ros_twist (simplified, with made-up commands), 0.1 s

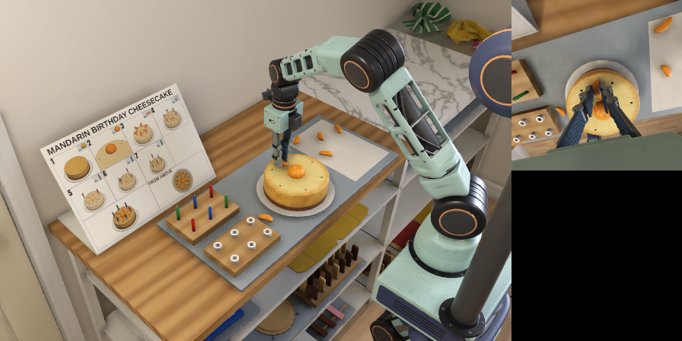R 538 -38 100, 0 0 -100, 0 -100 0, 17. Base. Camera -165 855 1016, 51 -57 -65, -74 -67 1

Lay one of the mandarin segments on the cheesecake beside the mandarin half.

twist: {linear: {x: 0.000, y: -0.001, z: -0.010}, angular: {x: 0.00, y: 0.00, z: 0.00}}
gripper: {position: 0.011}
cmd_vel: {linear: {x: 0.000, y: 0.000}, angular: {z: 0.00}}
